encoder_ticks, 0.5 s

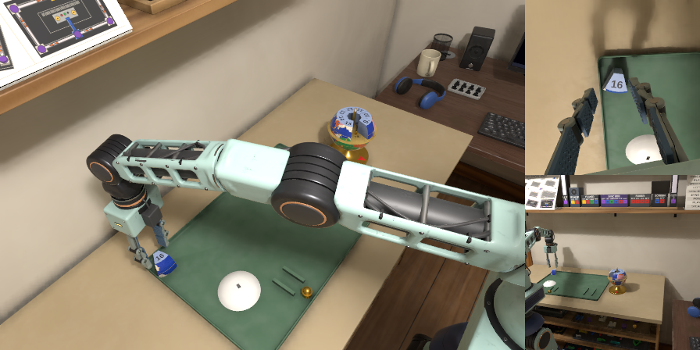R joints -23 78 -14 28 14 74 3, 695 237 87, 0 0 -100, 22 -97 0, 50. Torso joints 429. Base. Camera 198 425 791, 45 -53 -72, -78 -63 -3
1787,2933,1887,2372,2213,2895,2082,50,429,0,0,2048

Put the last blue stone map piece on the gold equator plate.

1785,2935,1888,2400,2213,2860,2083,50,429,0,0,2048
